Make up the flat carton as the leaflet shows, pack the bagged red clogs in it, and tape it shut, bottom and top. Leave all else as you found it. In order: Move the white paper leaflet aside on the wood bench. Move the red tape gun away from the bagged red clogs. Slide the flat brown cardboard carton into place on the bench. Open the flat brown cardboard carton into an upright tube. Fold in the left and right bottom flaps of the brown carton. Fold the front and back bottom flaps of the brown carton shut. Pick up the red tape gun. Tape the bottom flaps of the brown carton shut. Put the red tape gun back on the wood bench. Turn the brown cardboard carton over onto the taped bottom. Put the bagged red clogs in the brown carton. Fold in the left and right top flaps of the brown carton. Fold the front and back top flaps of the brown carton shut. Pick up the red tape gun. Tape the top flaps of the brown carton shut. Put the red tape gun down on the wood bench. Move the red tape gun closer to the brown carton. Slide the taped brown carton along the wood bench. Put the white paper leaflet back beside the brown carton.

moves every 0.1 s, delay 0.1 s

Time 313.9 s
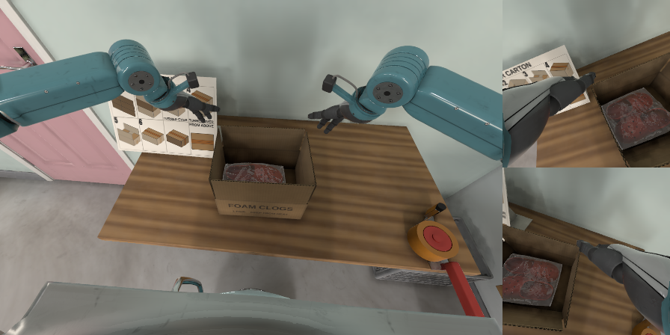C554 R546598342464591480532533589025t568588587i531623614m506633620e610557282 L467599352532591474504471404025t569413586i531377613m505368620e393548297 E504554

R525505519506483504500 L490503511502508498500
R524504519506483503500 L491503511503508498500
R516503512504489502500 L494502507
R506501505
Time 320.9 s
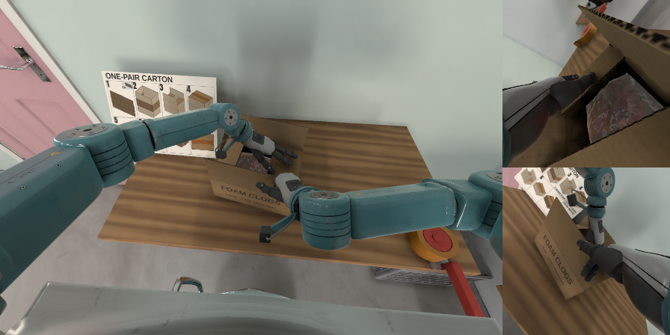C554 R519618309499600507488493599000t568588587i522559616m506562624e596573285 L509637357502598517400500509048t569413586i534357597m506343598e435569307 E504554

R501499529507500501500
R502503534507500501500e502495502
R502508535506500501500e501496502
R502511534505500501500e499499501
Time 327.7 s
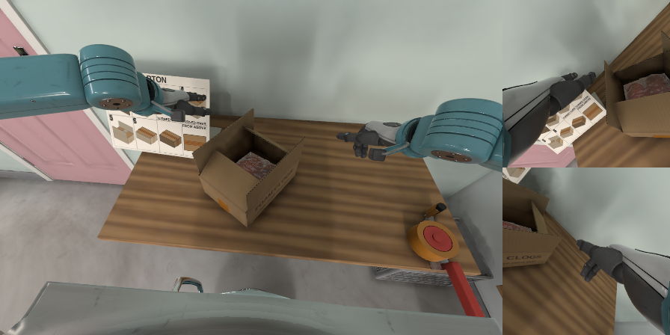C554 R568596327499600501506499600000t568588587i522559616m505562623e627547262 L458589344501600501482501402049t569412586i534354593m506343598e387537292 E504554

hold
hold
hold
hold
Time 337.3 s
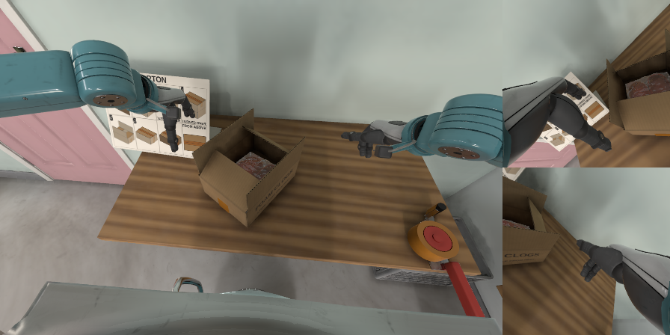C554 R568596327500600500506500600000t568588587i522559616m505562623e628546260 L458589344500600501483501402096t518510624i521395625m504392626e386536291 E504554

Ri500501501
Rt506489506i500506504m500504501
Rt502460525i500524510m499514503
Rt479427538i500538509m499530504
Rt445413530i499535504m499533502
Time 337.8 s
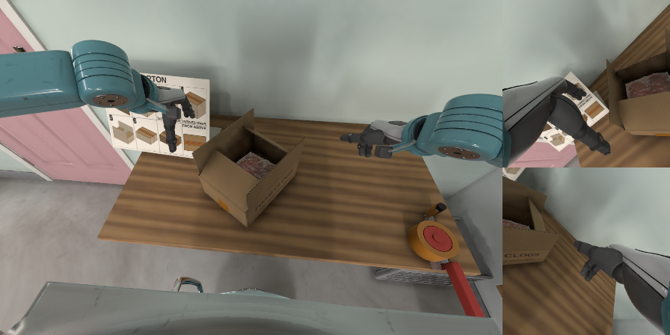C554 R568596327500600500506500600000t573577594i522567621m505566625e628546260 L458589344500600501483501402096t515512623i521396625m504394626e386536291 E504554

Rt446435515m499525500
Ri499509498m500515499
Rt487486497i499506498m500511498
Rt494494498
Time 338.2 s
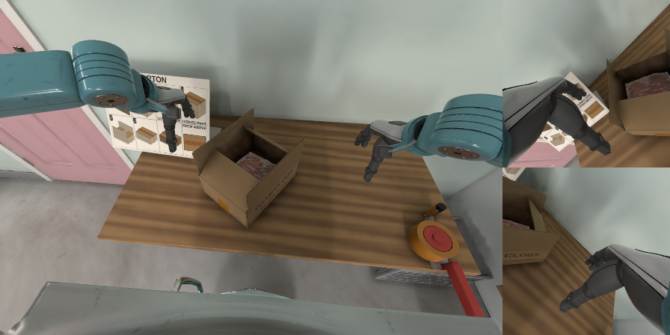C554 R568596327500600500506500600092t521494625i522602625m504599627e628546260 L458589344500600501483501402096t515512623i521396625m504394626e386536291 E504554

hold
Ri500501500
R495500501500497500500t499505501i500491501m500496500 L501501502500497500500t500491502i500504501m500504500
R483500505500491500500t500510501i500485501m500490500 L506503508500490500500t500485502i500510501m500510500
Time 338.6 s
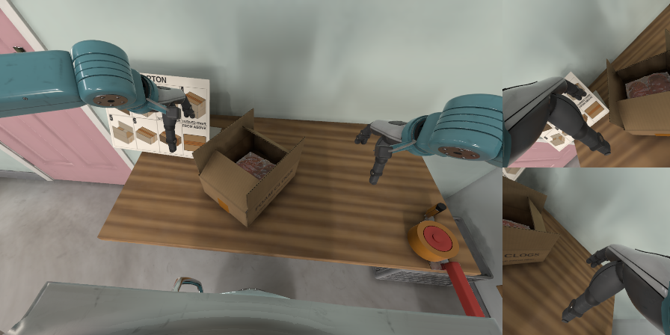C554 R568596327500600500506500600096t515488623i521606624m504607625e628546260 L458589344500600501483501402096t515512623i521396625m504394626e386536291 E504554

R472500508500485500500t500511501i500485501m500488500 L510505513500483500500t500484501i500511500m500512500
R468500509500482500500t500513500i500488500m500488500 L512506515500481500500t500489500m500511500
R468500509500482500500t500512500i500494500m500488500 L513506515500481500500t499491499i500507499m500512500
R468500509500482500500t500511500i500495500m500488500 L513505514500481500500t499496500i500509500m500512500e528500520
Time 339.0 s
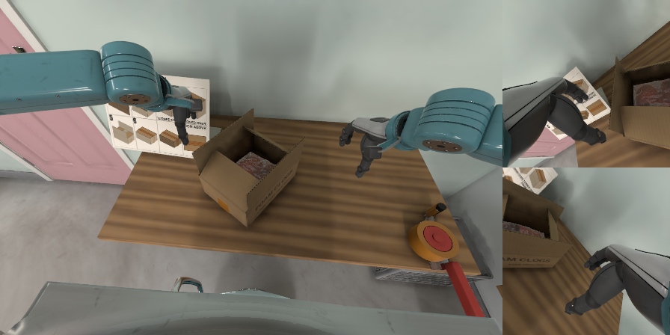C554 R558596329500600500487500599077t515500624i521589625m504595625e625548266 L461591348500600500503500400074t516496625i521408626m504405625e393538297 E504554

R468500508500482500500t500506500i500496500m500495500e486499520 L513505514500481501500t500495500i500505500m500505500e530499519
R469501509500482500500t500501500i500499500 L513505515500481501500i500505500m500504500
R469501509500483501500t500506500i500495500m500499500 L513505514501481500500t500494500i500502500m500501500
R469501507500483501500t500501500i500499500 L513505514501481500500t500501500i500501500
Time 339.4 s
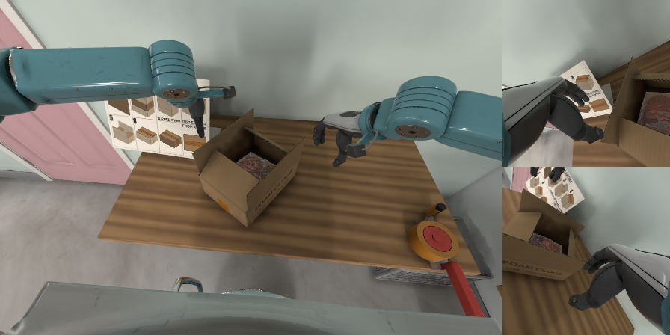C554 R545597333501600500461500592060t515509624i521584625m504585625e619548275 L467593355500600500531500405060t515490625i521415625m504415625e406538306 E504554

R468500507501482500500t500504500i500497500 L513505514500481500500t500496500i500504500m500502500
R468501507501482500500t500499500i500501500m500498500 L513505515500481500500t500501500i500501500m500501500
R469503508500483500500t500499500 L512506515500481500500
R470509508500484500500 L512509515500481500500t500502500
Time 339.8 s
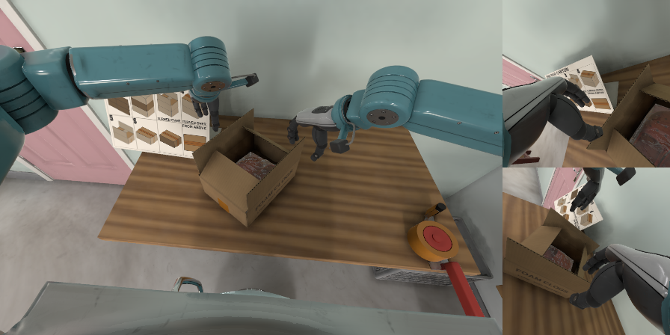C554 R531597337501600500439500579055t515512624i521582625m504584625e611549284 L472595361500600500557500418055t515487625i521418625m504417626e420541311 E504554

R476518507500487500500e483505513 L511517513501484500500i500499500
R488529503500493501500 L507530507501490501500e523514502
R497534501 L504540502501495501500e513517499
R500534499 L502539500
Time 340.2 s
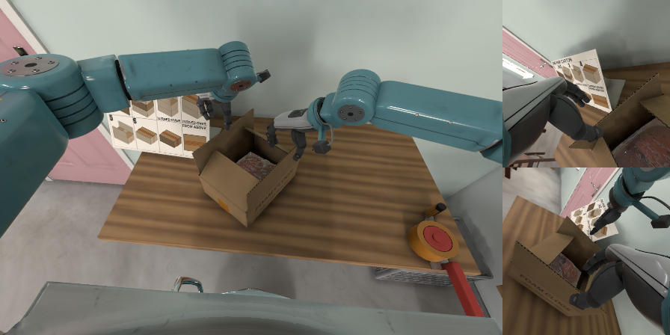C554 R522604339501600500425500566056t515511624i521583625m504583625e604552289 L477603366500600500574500433057t515489625i521417625m504417626e432546313 E504554

R500532500500500500500 L501535500
R500531500 L500532501
R500526501 L500527500
R501514500 L500515500
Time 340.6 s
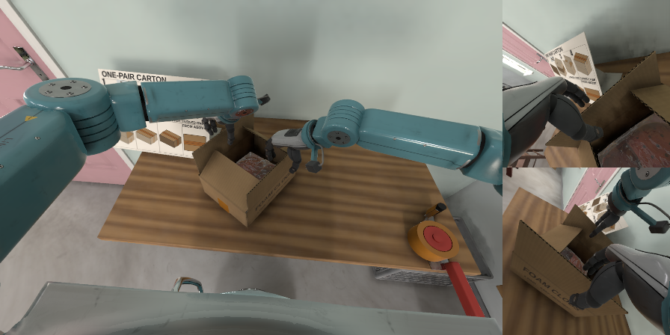C554 R521618339500600500425500566056t515511624i521583625m504583625e602559288 L477619366499600500575501434057t515489625i521417625m504417626e436553312 E504554

L500504500
hold
hold
Rt500504500i500496500m500495500 Lt500496500i500504500m500505500
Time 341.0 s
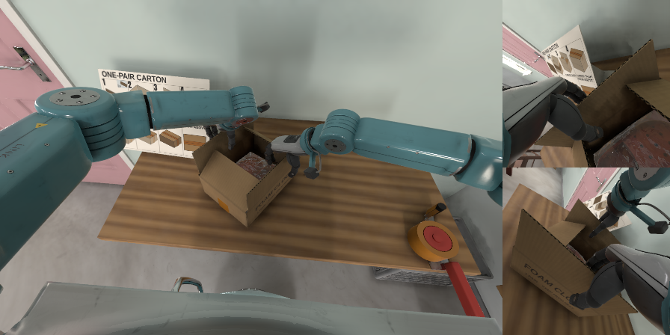C554 R522622339500600500425500566056t515511624i521583625m504583625e602561288 L477622366499600500575501434057t515489625i521417625m504417626e437556311 E504554

Rt500505500i500495500 Lt500495500i500505500
Rm500495500 Lm500505500
Rt500504500i500495500m500495500 Lt500496500i500505500m500506500
Rt500504500i500495500m500495500 Lt500496500i500505500m500506500
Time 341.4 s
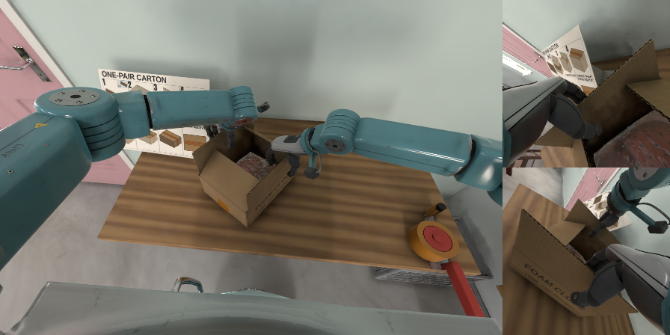C554 R522622339500600500425500566047t515515624i521578625m505578625e602561288 L477622366499600500575501434048t515485625i521422625m504422626e436556311 E504554

Rt500504500i500495500m500495500 Lt500496500i500505500m500506500
Rt500504500i500495500m500495500 Lt500496500i500505500m500506500
Rt500504500i500495500m500495500 Lt500495500i500505500m500506500
Rt500504500i500495500m500495500 Lt500495500i500505500m500506500
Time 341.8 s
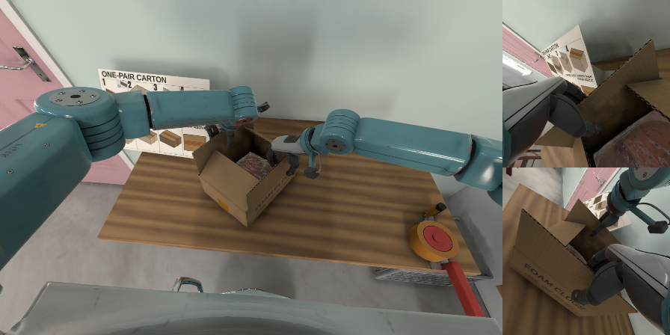C554 R522622339500600500425500566037t516520624i521572625m505571625e602561288 L477622366499600500575501434037t515480625i521428625m504430626e436556311 E504554

Rt500504500i500495500m500495500 Lt500495500i500505500m500506500
Rt499504500i500495500m500495500 Lt500495500i500505500m500506500
Rt499505500i501495500m500495500 Lt500495500i500506500m500506500
Rt500505500i501495500m500495500 Lt500495500i500506500m500506500
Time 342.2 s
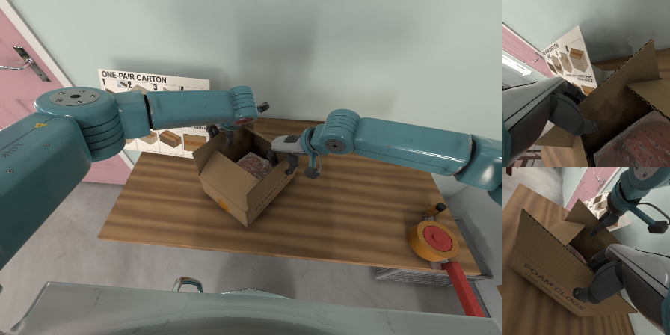C554 R522622339500600500425500566026t515524625i521566625m505565625e602561288 L477622366499600500575501434024t516475625i521434626m504437626e436556311 E504554

Rt500505500i500495500m500495500 Lt500494500i500506500m500506500
Rt500505500i500495500m500495500 Lt499494500i500506500m500506500
Rt500505500i500495500m499495500 Lt499494500i500506500m500506500
Rt500505500i500495500m499495500 Lt500494500i500506500m500506500
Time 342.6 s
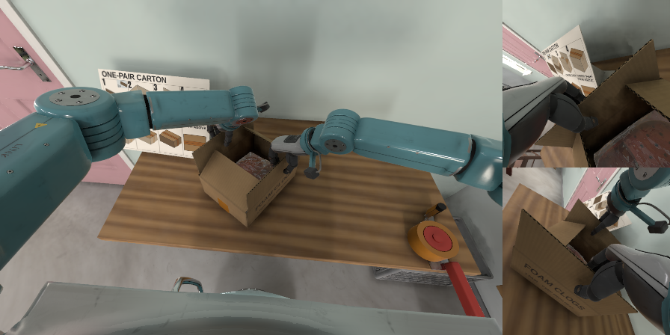C554 R522622339500600500425500566015t515530625i521560626m505559626e602561288 L477622366499600500575501434011t515468625i521441626m504444626e436556311 E504554

Rt500505500i500494500m500494500 Lt500494500i500506500
Rt500505500i500494500m500494500 Lt500494499i500506499m500502499
Rt500505500i500494500m500495500
Rt500505500m500500499 Lt501488496i500507497m500506497
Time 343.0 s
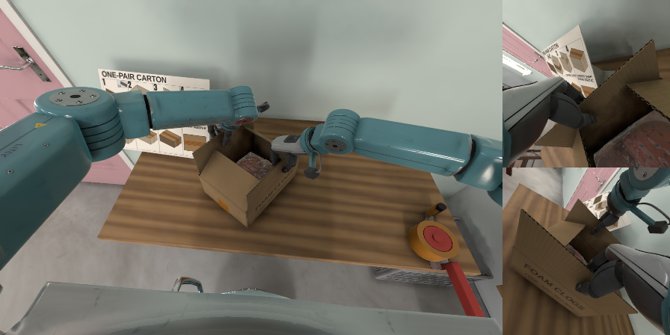C554 R522622339500600500425500566003t515536625i521554626m504553626e602561288 L477622366499600500575501434001t515463625i521447626m504447626e436556311 E504554

R500500500t500502500i500498499m500498499 Lt503476490i499515493m500510495
Rt501512496i499491496m501494497 Lt505465482i498522488m501514493
Rt503524489i498483492m501490495
Rt504535481i497476487m501487493 Lm502513493
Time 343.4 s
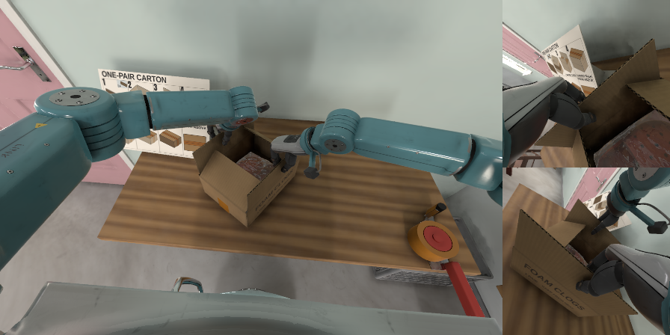C554 R522622339500600500425500566000t515538625i521552626m504552625e602561288 L477622366499600500575501434000t515462624i522450625m502449625e436556311 E504554

Lm504513493
Rm501487493 Li498521489
hold
hold
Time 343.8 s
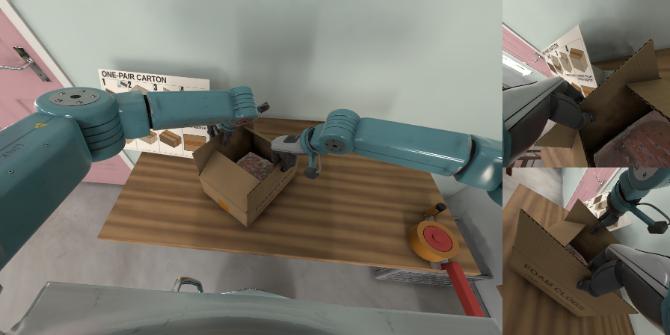C554 R522622339500600500425500566000t515539624i521551625m501551625e602561288 L477622366499600500575501434000t515461624i521449625m502449625e436556311 E504554

hold
R501500491500507500500 L508499502500507500500
R501500483500515500500 L516499504499515500500
R501500480500518500500 L521499504500518500500
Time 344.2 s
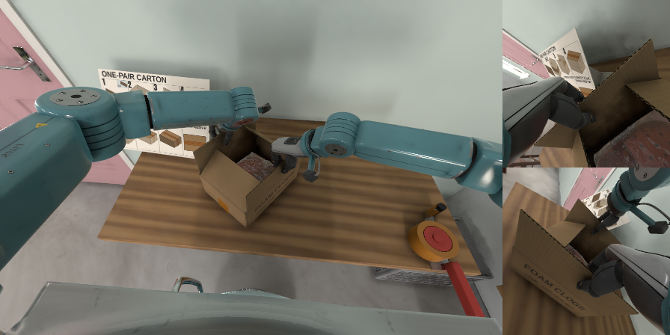C554 R522622337500600500430500571000t515539624i521551625m501551625e602561287 L479622366499600500570501429000t515461624i521449625m502449625e437556311 E504554

R500500480500518500500 L522500503500518499500
R499500480500518499500 L523500502500517499500e505495501
R498500481500518499500 L522500502500517500500
R497500482500518500500 L523500501500518500500t505466482m504514492
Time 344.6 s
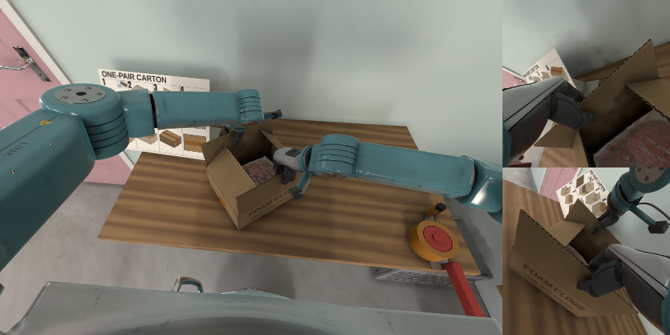C554 R522622328501600500451500587000t515539624i521550625m501551625e604567283 L489622368499600500549501413000t515461624i521449625m502449625e439555312 E504554

R497500483500518500500 L523500500500518500500
R496500485500517500500e489510502 L524500500500518500500
R496500486500517500500e486510504 L524500500500517499500
R494500489500518500500e482512505 L523500500500517499500
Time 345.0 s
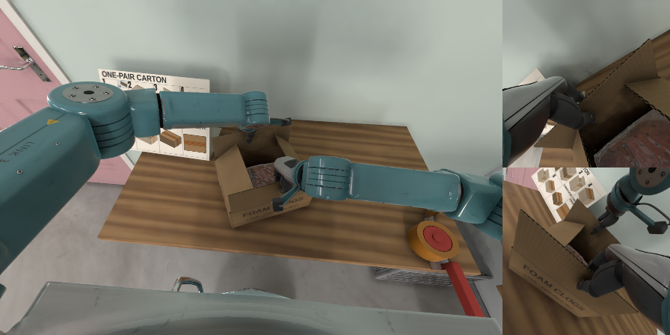C554 R521622322500600501475499597000t515539624i521550625m501551625e600572283 L499623368499600500524501403000t515461624i521449625m501449625e442554312 E504554

R491500491500518500500 L521499501500517500500
R487500493500518500500 L519499502500518500500
R486500495499516499500 L516499503500516499500
R491500497499510499500 L508499502500510499500t504466482m504515491
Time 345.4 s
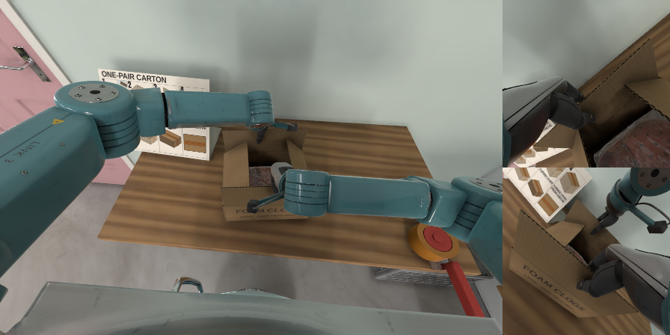C554 R516622318500600500501500600000t515539624i521550625m501551625e591578285 L507622369499600501498501400000t515461624i521449625m501449625e444554312 E504554

hold
R500500499 L500499500
R500500500500500500500
Li498522488m502514492
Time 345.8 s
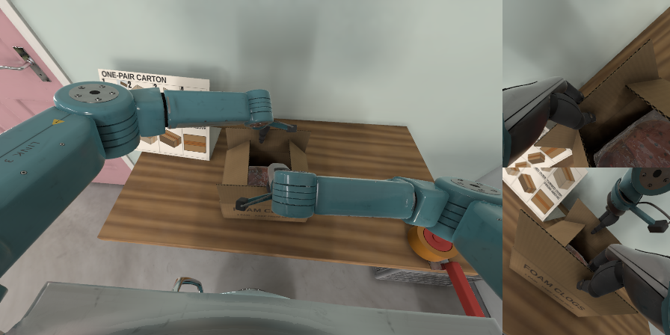C554 R515622317500600500507500600000t515539624i521550625m501551625e586580286 L509622369500600501493501400000t515461624i521449625m504449625e444554312 E504554

Rt503525489i498484492m503490495 Lt502475489i498516493m501510495
Rt501508498i499495498m501497499 L500500500t501492497i500505498m501503498
Rt500499500i500501500m500501500 Lt500501500i500499500m501500500
Rt500499500i500501500m499501500 Lt500501500i500499500m500499500
Rt500499500i500502500m499502500 Lt500501500i500498500m500498500
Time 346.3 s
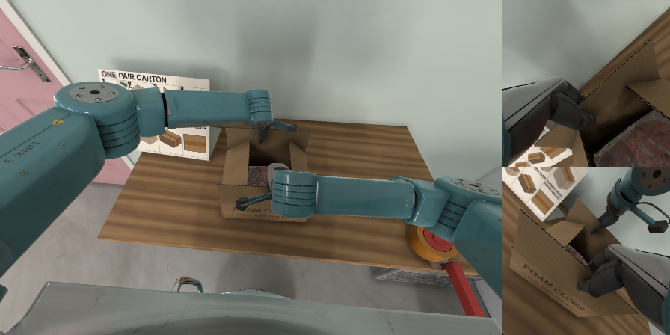C554 R515622318500600500507500600000t515537624i521551625m502552625e586580286 L509622369500600501493501400000t515463624i522449625m504448626e444554312 E504554

Rt500498499i500502499m500502499 Lt500502500i500498500m500497500
Rt500494500i500508500m499509500 Lt500505500i500493500m500491500
Rt500489500i500513500m500514500 Lt500511500i500487500m500487500
Rt501485500i500517500m500517500 Lt500515500i500483500m500484499
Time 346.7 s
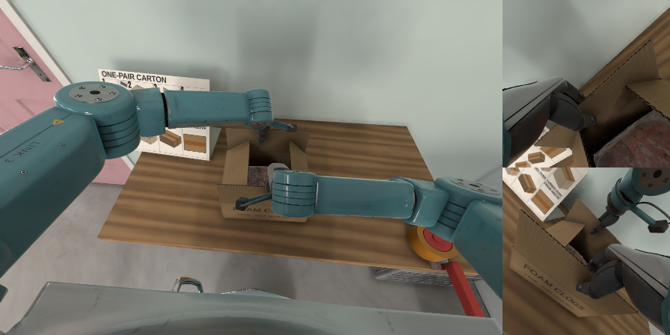C554 R515622318500600500507500600005t515535624i521555625m501555625e586580286 L509622369500600501493501400006t515466625i522445625m503444626e444554312 E504554

Rt501486500i500516500m502515500 Lt500514500i500484500m501485499
Rt500492500m502509500 Lt500508500
Rm503505500
Rt500499500
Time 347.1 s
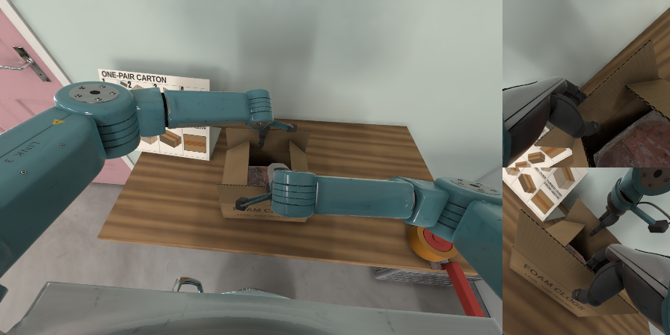C554 R515622317500600500507500600039t515519624i521573625m502574625e586580286 L509622369500600501493501400039t515481625i522427625m504427625e444554312 E504554

hold
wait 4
R500499500 L500499500
R500494500e497509488 L499494501e498508496
R500485500e493514476 L499485501e498514490
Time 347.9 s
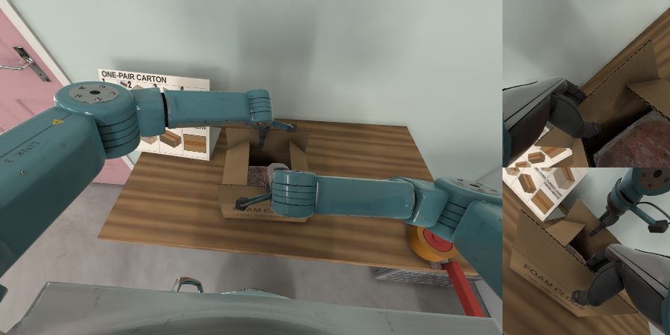C554 R515622317500600500507500600042t515518624i521575625m504576625e586580286 L509622369500600501493501400041t514481625i522425625m504425625e444554312 E504554

R500479499e490511471 L499478500e501513486
R500475499e487506473 L500475499e504508485
R500475500e485504474 L500475500e507505485
R500478500e484502474 L500479501e509503485
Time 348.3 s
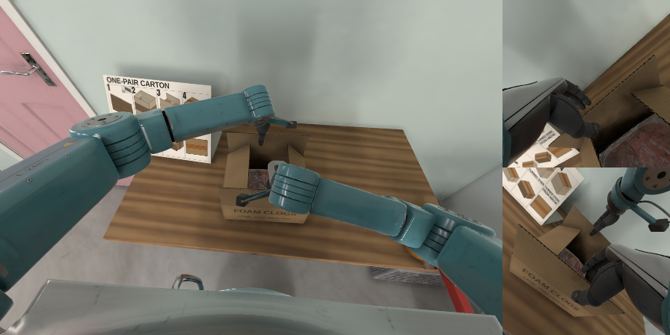C554 R515621319500600500507500600042t515518624i521575625m504576625e582592278 L509621371500600500493500400041t514481625i522425625m504425625e444566308 E504554

R500485500e485501473 L500485500e511502484
R500493500e485507475 Le511508486
R500499500e489508485
L499502500500500501500
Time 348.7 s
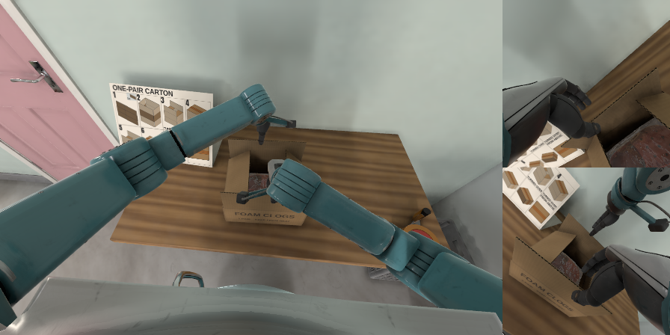C554 R515622321500600500507500600042t515518624i521575625m504576625e576601268 L509622372500600500493500400041t514481625i522425625m504425625e448576304 E504554

hold
hold
R516492505499500502500t500502500i500498500m500498500 L487492498498500498500t501496500i499502500m500502500
R532486512497501504500t500505500i500496500m500496500 L472487495496500496500t501493500i499505500m500504500
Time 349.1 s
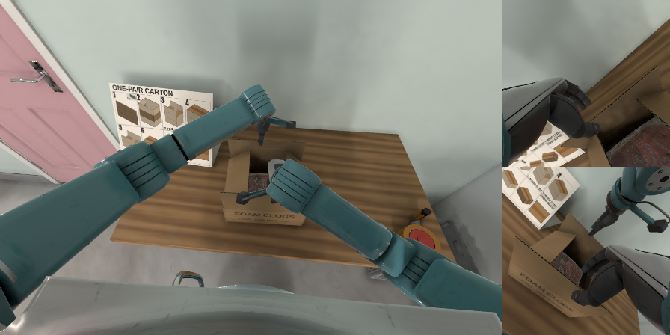C554 R515622320500600500507500600042t515518624i521575625m504576625e575602266 L508623372499600500493500400041t514481625i522425625m504425625e448577303 E504554

R538490521494501507500i500496500m500496500 L464491491493499493500m500504500
R536497528492501510500t500504500i500496500m500495500 L465497487491498491500t500494500i500505500m500504500
R535500533492502511500t500504500i500496500m500496500 L466500485490498490500t500495500i500505500m500504500
R535500535492502511500i500496500m500496500 L467499484489499490500t500495500i500505500m500504500
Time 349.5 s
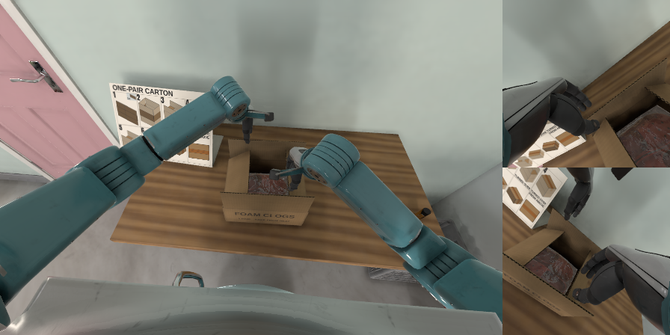C554 R529619328490599492508509599033t515523624i521571625m504571625e585599266 L496619368509599491494492401030t515475625i521430625m504429625e434579301 E504554

R535500535492502511500t500504500i500496500m500496500 L467499484489499490500t500495500i500505500m500504500
R535500535492502511500t500504500i500496500m500496500 L467500485489498490500t500496500i500505500m500504500
R534499534492502511500t500504500i500496500m500496500 L468501484489498490500t500496500i500505500m500504500
R532499532492502510500t500504500i500496500m500496500 L471501485490499490500t500495500i500505500m500504500
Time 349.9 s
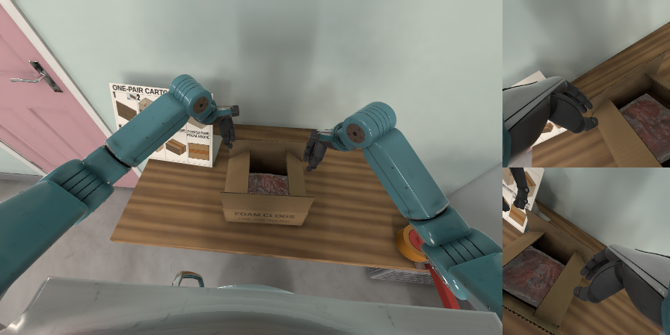C554 R543619343474594480508523597024t515527624i521566625m504566625e590594270 L482619361524594477494478403019t516469625i521436625m504434625e420582296 E504554

R520500520495501507500t500504500i500496500m500496500 L481500490494499494500t500495500i500505500m500504500
R507500507t500504500i500496500m500495500 Lt499495500i500505500m500504500
Rt500504500i500496500m500495500 Lt499495500i500505500m500504500
Rt500504500i500495500m500495500 Lt500495500i500506500m500504501
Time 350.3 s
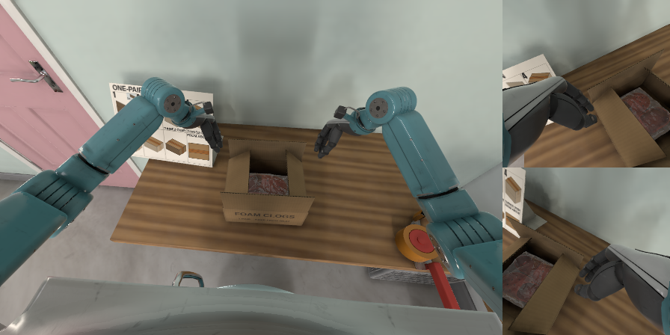C554 R552618351464589473506531595015t516532624i521561625m504561625e591589275 L474619356533589469493470405008t516464625i521442626m504439625e412584292 E504554

Rt500504500i500495500m500495500 Lt500495500i500506500m500504501
Rt500504500i500495500m500495500 Lt500496500m500505500
Rt499504500i500495500m500495500 Lm500506499
Rt499504500i500495500m500495500 Lt500498499m500504499
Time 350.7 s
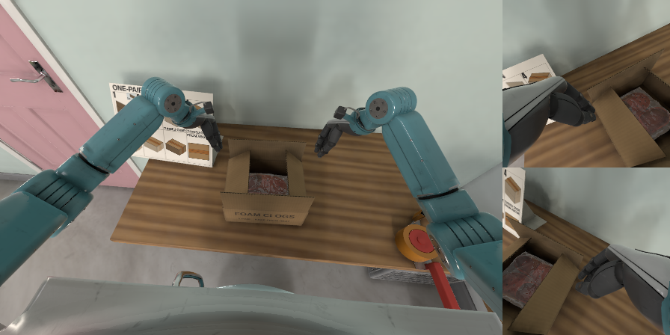C554 R552618351464589473506531595005t516536624i521556625m504555625e591590275 L475619356532589469493470405000t515459625i521448626m504444626e412584292 E504554

R495508500t500504500i500496500 L505508499499500500500t501487495i499509496m500504498
R485522501499500500500t500505500 L514523498498500499500t503476489i499517492m500506496
R478533502498500501500t501504499i499496499m500498500 L521533497498499499500t505464481i498524487m500510495
R476536501498500501500t502515494i499489495m500495497 L523535497498499499500t506466481i499524487m501509495
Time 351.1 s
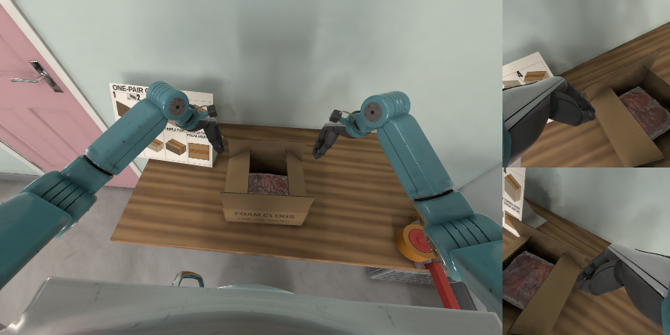C554 R549622351464589473506531595000t515540625i521552626m504551625e589591275 L477623356533589468493468406000t514456624i519449626m504448624e414585292 E504554

R475532500498500500500t503525488i498482491m501492495 L524532496m501508496
R473527501499500499500t505534481i497476487m501489493 L526527496500500501500t507469482
R474525503500499497500t505532482i497477488 L525526498501501504500
R476527502500498493500 L523529499501502507500
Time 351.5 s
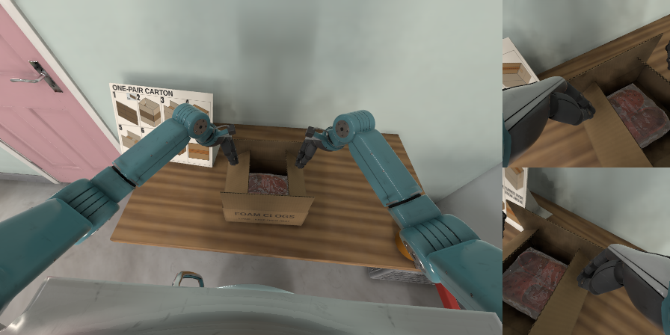C554 R538636352464588470506534594000t514544623i522550625m505548624e581594275 L488636354533588466493466406000t513453623i522450625m504449624e423590291 E504554

R480528501500497492500i497478488m501491495 L519530500501503508500
R486529500500497493500t506529484 L513529500501503507500i497523488
R492527500500498495500 L508527500501502505500
R497525500500499496500 L504525500500501504500
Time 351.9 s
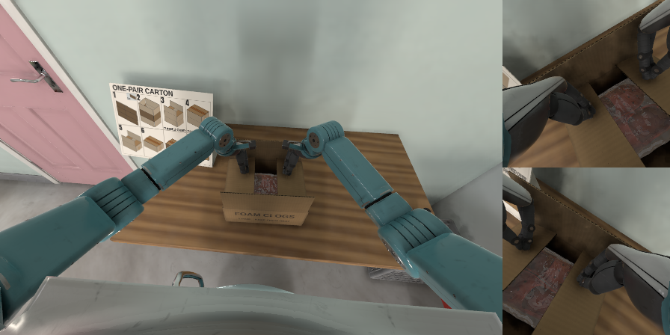C554 R530648352474591468506534594000t513546622i521549625m503547623e572595278 L495649354523591465493466406000t513453623i522450625m504449624e434590292 E504554

R499518500 L501519500
R500510499t505522489i498483491m502495497 L500510500
hold
R500502500500500500500t505523488i498482491m502494497
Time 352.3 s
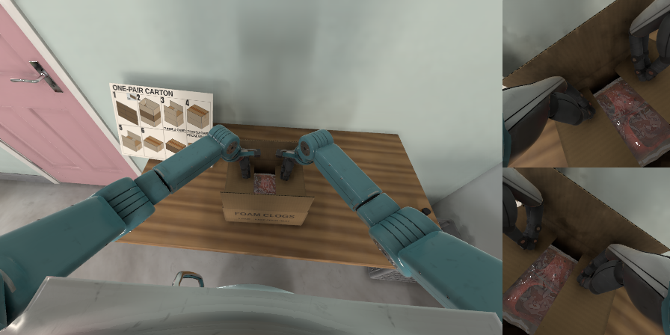C554 R529655352477592468506534594000t513546622i521549625m503547623e569595279 L496655354519592466493466406000t514453623i521450625m504451622e439591293 E504554

Rt506528485i498478489m501492496
Rt506530484i497477488
R502495499501500500500t506529483 L498492498501502500500t505476488i498517492m500501500
R504486497t505522489i498482491m501494497 L497471495503507501500t502507502i500489502m499478506
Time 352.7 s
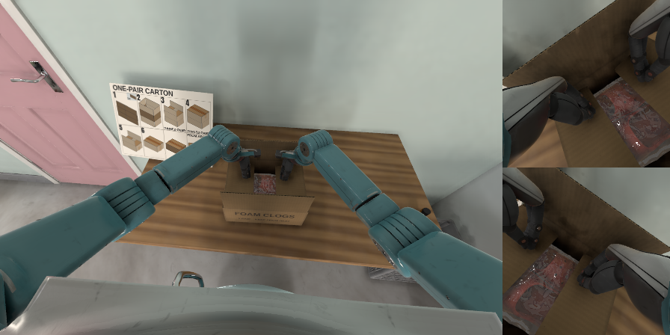C554 R529655352477592468506534594000t514546622i521550625m504547624e569595279 L496655354519592466493466406000t514453623i521450625m504451622e439591293 E504554

R505480496502500500500t504519490i498485492m501495497 L496456494505511501500t500544504i502463503m499453504
R505478496503500500500i497484492 L496453495506513501500t499556501i502451500m499449502e476490506
R505477495t505523488i498481491m501493496 L498461496506515501500t501551498i500459498m500458497
R505476496502500500500t506529483i498477487m501490494e514499497 L502472497506517501500i498474494m502478495
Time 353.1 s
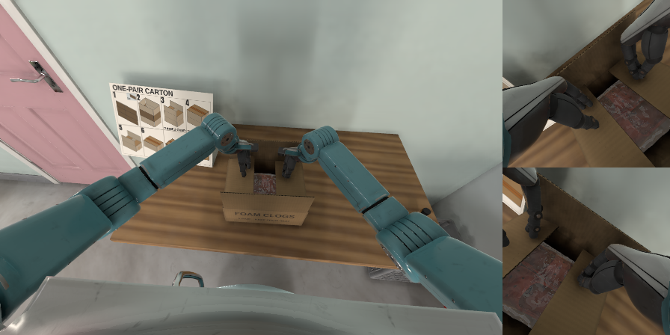C554 R531648351478593471506531595000t513546622i520550625m504548624e573596276 L495641352513595470481473406055t513485628i523419629m503412629e431589293 E504554

R504477495503500500500t506529484i497477488 L505481497506518501500i499490497m501493498
R503477493503500500500 L506485498506518501500t501504499m501500500
R503477492503499499500i497478488 L505488498506517500500i500499500
R503477491503498499500t505526485i497478488m499491495 L505491497506517500500
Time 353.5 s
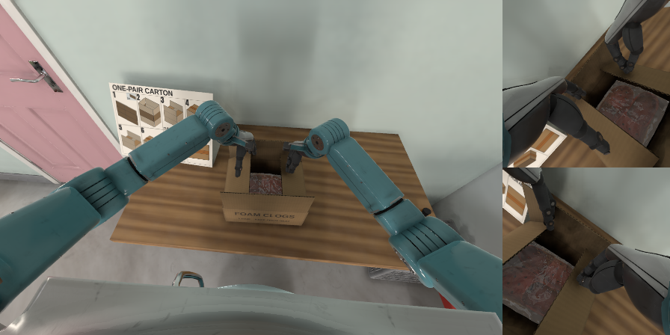C554 R532638349478594475506527596000t514547622i522550625m506548624e578596274 L496631351505597477458481411096t515511623i521394624m504392625e427586295 E504554

R502478489504498499500t505526486i497479489 L506494498506517501500m500501500
R502479488505498498500 L507495498506517501500
R501481487505497498500t505523487i497481490m500492495 L507495498506517501500
R500482485505496498500t505522489i497482491m501492496 L507495497506518500500
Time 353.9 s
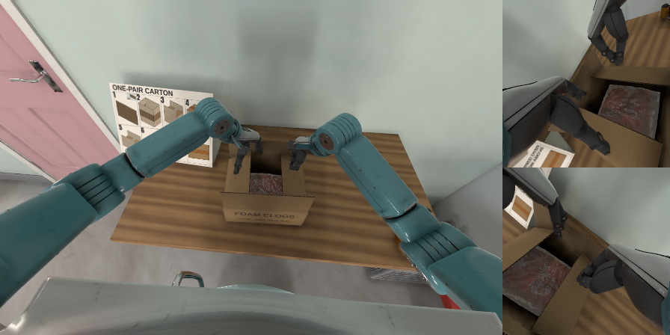C554 R534629344481596481504520598000t513548622i522549625m504548624e583596271 L498628351499599486437488424096t515512623i521394624m504393625e425584296 E504554

R500483483505496497500t505521489i497483491m501493496 L507496497506518500500
R499485482506496497500 L507496498506517501500
R497488481505497497500t505523487i497482490m500492495 L507496498506517501500
R496490479504497497500t505524487i496481490m501491495 L507497498506517500500
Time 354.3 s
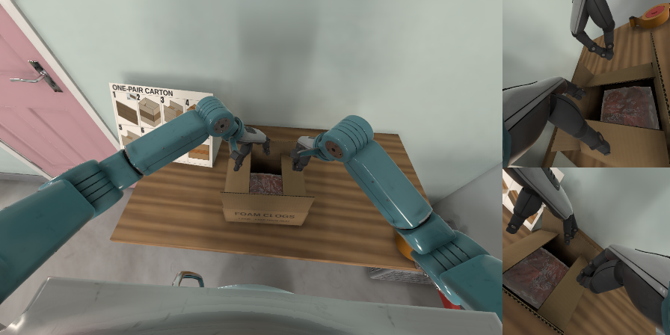C554 R534621338486598489499511599000t514548622i522548625m504548624e587597268 L501626350495600496419494442096t515512623i521394624m504394625e425583298 E504554

R496493477504497496500t506525486 L506498499506517500500
R495495476503497496500 L507498500505517500500
R494498477502497497500t506525486i497480490 L509498500505518500500
R494500477502497497500t505526485i496480489 L509500501505518500500
